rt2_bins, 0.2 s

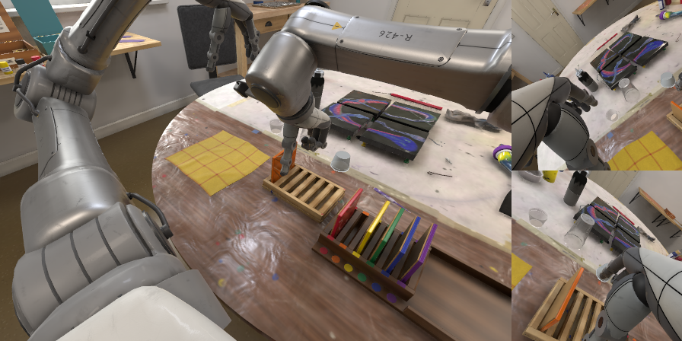R 461 311 100, 0 0 -100, 100 5 0, 74, tips 9 -11 133, 16 113 134, 7 47 80, -11 43 71. L 444 507 263, 0 0 -100, -100 0 0, 104, tips 9 10 133, 25 -112 135, 7 -113 135, -11 -113 131. Base. Head 48 40. Camera 110 67 414, 51 56 -65, 74 -67 0

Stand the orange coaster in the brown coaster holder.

0 128 140 125 128 128 128 72 128 128 128 128 128 128 128 128 128 128 128 128 128 128 128 128 128 128 0 128 128 128 128 128 128 128 128 128 128 128 128 128 128 128 128 128
